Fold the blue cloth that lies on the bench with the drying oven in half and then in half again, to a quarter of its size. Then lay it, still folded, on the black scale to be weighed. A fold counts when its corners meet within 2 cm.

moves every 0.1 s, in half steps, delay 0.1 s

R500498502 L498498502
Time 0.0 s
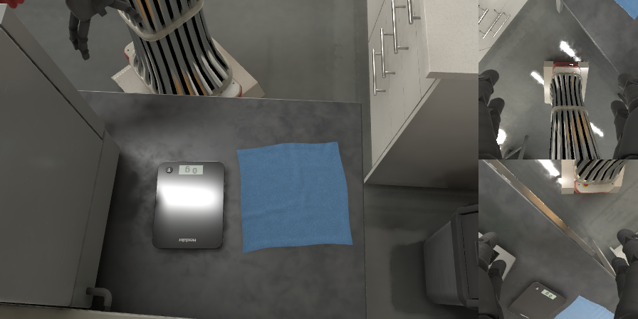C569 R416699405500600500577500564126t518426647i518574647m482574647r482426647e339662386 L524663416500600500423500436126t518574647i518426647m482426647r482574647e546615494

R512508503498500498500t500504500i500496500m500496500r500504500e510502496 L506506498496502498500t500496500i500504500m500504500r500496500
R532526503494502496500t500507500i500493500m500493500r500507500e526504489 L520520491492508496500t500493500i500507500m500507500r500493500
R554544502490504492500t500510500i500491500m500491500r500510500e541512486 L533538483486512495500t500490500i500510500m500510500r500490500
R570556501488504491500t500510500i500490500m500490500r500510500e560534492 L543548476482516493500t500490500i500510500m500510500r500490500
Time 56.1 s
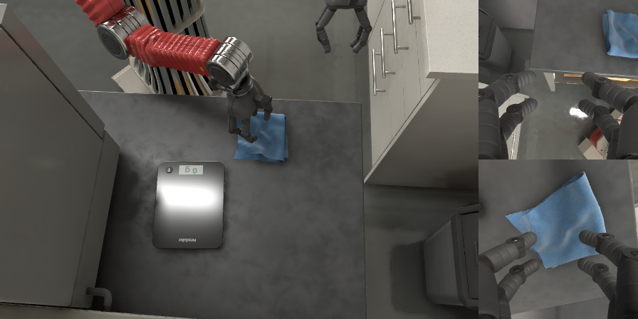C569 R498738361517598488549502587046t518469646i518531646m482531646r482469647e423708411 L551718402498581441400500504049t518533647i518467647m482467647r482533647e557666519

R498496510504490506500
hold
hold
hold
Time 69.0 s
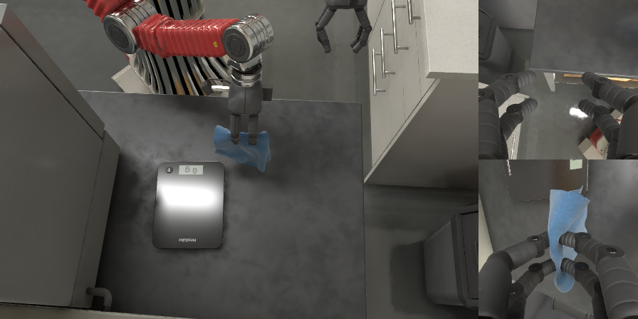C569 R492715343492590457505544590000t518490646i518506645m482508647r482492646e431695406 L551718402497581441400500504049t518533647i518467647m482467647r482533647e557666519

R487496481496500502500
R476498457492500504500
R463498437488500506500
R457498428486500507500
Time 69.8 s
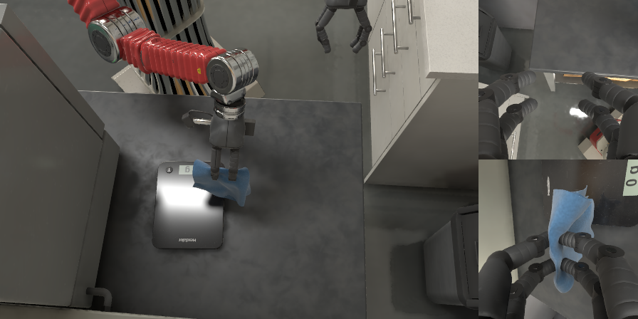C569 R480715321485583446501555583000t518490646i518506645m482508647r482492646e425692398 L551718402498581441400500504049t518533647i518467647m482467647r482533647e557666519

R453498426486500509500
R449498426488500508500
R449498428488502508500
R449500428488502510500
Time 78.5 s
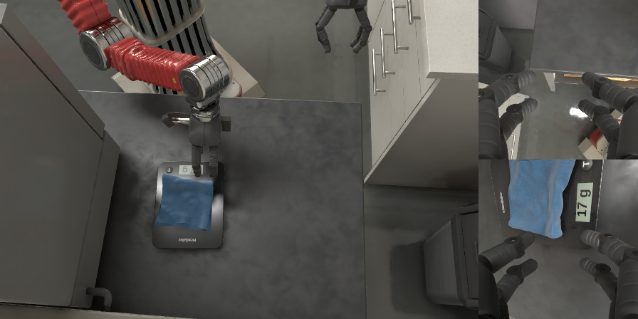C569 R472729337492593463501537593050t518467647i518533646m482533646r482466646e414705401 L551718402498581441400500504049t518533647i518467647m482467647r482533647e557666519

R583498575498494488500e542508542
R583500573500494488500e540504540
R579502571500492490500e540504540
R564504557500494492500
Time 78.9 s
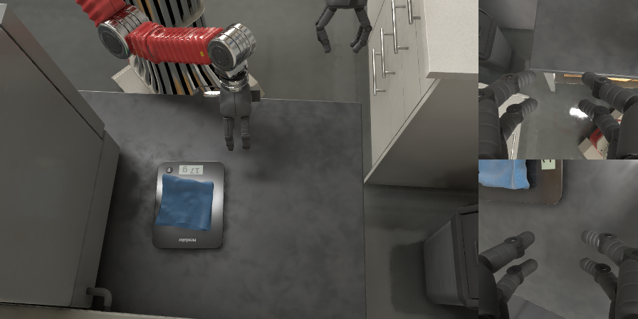C569 R491729352501593462500538593050t518467647i518533646m482533646r482466646e424707410 L551718402498581441400500504049t518533647i518467647m482467647r482533647e557666519

R550502544500494494500
R525498525500498496500
hold
R500498502
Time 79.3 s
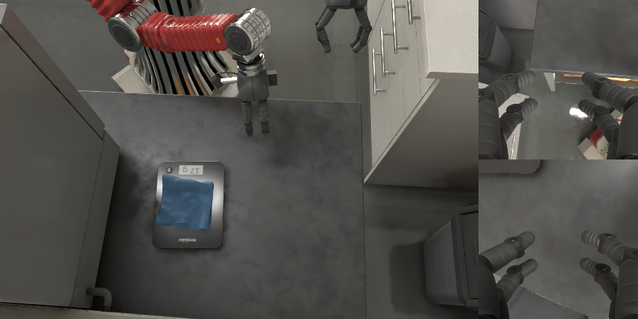C569 R500730360505592462499538592050t518467647i518533646m482533646r482466646e429707415 L551718402497581441400500504049t518533647i518467647m482467647r482533647e557666519

hold
hold
hold
R498496500
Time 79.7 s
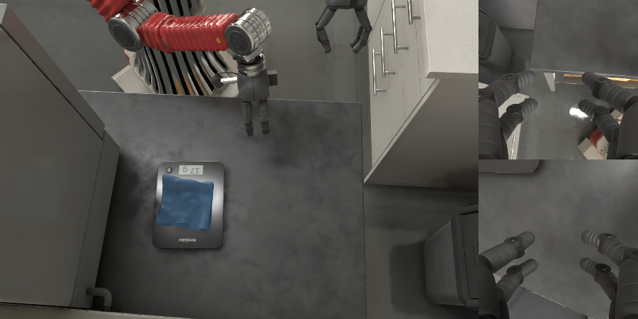C569 R500730360506592462499538592050t518467647i518533646m482533646r482466646e429707415 L551718402498581441400500504049t518533647i518467647m482467647r482533647e557666519

hold
hold
hold
hold
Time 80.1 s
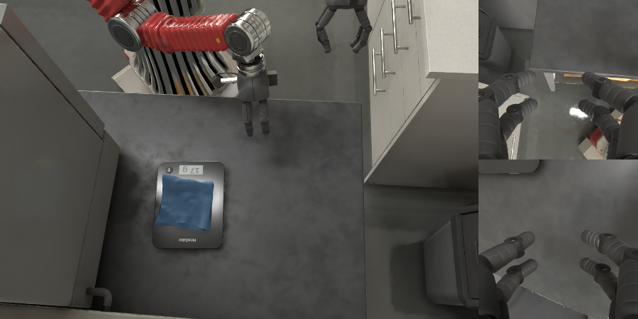C569 R500730359506592462499538592050t518467647i518533646m482533646r482466646e429707415 L551718402498581441400500504049t518533647i518467647m482467647r482533647e557666519

hold
hold
hold
hold
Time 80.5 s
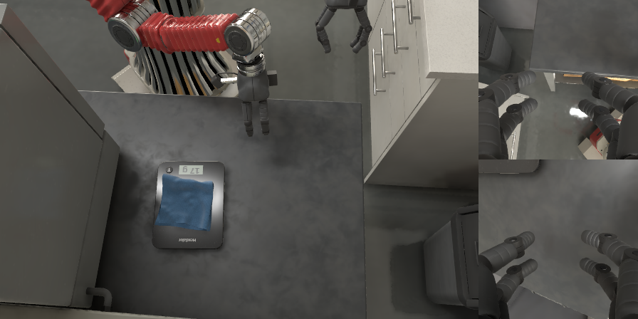C569 R500730359506592462499538592050t518467647i518533646m482533646r482466646e429707415 L551718402498581441400500504049t518533647i518467647m482467647r482533647e557666519

done
